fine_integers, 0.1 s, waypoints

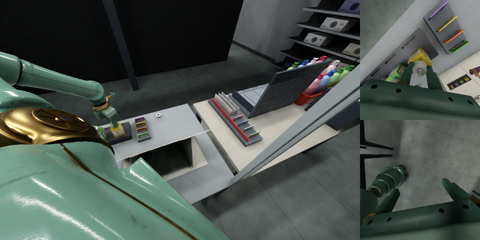R 200 -584 439, 0 0 -100, 0 -100 0, 110. L 198 594 132, -1 -1 -100, 14 -99 1, 33. Base. Head 39 49. Camera 106 49 636, 51 42 -75, 63 -77 0
19968,-58369,43880,31408,0,-46,11000,19840,59406,13164,31272,2141,-162,3321,0,0,0,6862,8507

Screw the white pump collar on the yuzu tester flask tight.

19933,-58290,43926,31400,1,-7,11000,19765,59423,13071,29208,-11287,-356,142,-4,-3,1,6679,8463
